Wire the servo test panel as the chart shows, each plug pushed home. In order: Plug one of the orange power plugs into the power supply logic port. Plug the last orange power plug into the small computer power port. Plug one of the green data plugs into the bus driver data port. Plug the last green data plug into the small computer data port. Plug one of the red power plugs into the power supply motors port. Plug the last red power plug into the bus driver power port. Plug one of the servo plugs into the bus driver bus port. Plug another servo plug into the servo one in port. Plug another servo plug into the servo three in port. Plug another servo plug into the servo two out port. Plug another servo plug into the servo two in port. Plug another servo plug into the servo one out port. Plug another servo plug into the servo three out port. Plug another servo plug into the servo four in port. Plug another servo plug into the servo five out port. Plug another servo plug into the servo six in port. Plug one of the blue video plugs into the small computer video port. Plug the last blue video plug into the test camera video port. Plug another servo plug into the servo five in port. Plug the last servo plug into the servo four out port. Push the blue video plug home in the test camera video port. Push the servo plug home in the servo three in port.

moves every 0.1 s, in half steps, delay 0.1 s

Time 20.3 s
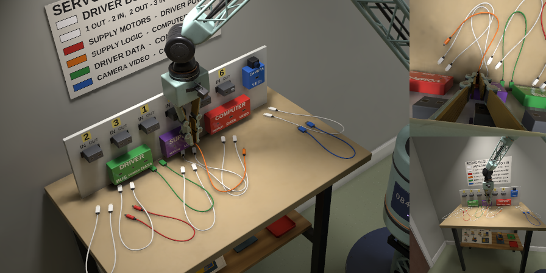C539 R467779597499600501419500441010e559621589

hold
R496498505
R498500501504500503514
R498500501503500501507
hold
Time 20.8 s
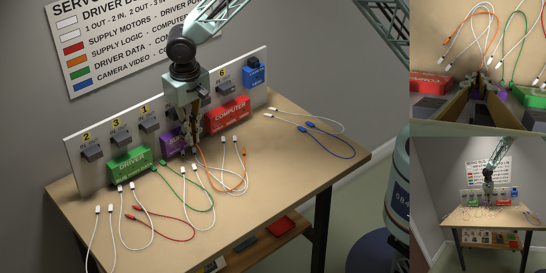C539 R467779597498600502419499441010e559620588

hold
R502500499501500502500
hold
hold
hold
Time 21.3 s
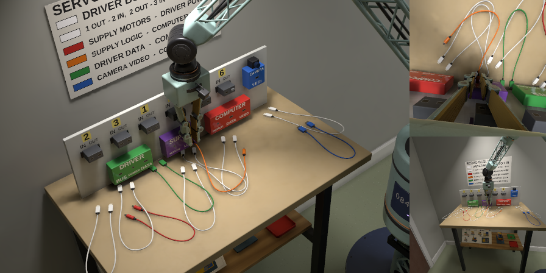C539 R467779597497600502419499441017e559620588

hold
R506478495500502500525
R515456485500504500500
R534442473500514500500
R547452469500528500500
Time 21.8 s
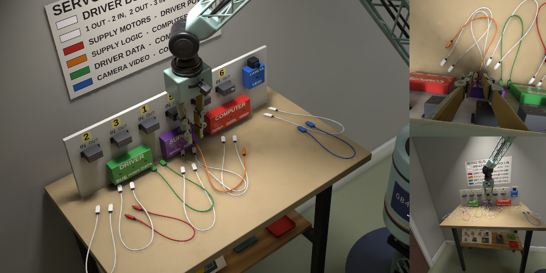C539 R469773595497600503418499443036e563618587

R560470480502534499500
R567488494502536499500
R576500503502538499500
R584500506502538499500
R581500505501536497500
